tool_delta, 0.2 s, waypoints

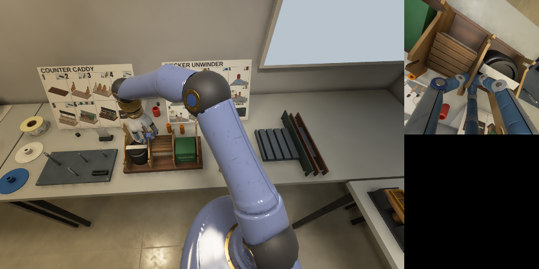R -227 624 449, 5 100 -2, -100 5 -7, 3, tips 0 -13 147, 6 5 146, -6 5 146. Base. Camera 743, 0 80 60, 100 0 0

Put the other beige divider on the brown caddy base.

R499500500500500500501t500500500i501499500m500499500 B500500500
